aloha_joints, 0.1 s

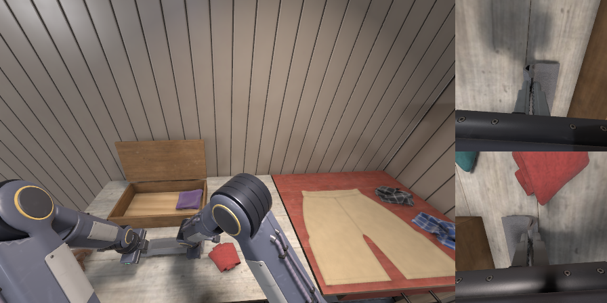R joints -52 59 -9 103 -35 28 -12, 388 99 80, 24 0 -97, -97 0 -24, 6. L joints 9 28 -19 125 -26 8 -91, 389 328 80, 24 0 -97, 97 -1 24, 4. Torso joints 564. Base. Camera 61 -5 796, 83 -6 -56, -8 -100 0
[0.150, 0.488, -0.323, 2.180, -0.453, 0.143, -1.592, 0.04, -0.915, 1.031, -0.159, 1.793, -0.616, 0.493, -0.212, 0.05, 0.564, 0.000, 0.000, 0.000]

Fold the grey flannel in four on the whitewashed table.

[0.140, 0.512, -0.386, 2.248, -0.479, 0.007, -1.589, 0.01, -1.006, 1.060, -0.222, 1.850, -0.641, 0.407, -0.118, 0.06, 0.564, 0.000, 0.000, 0.000]
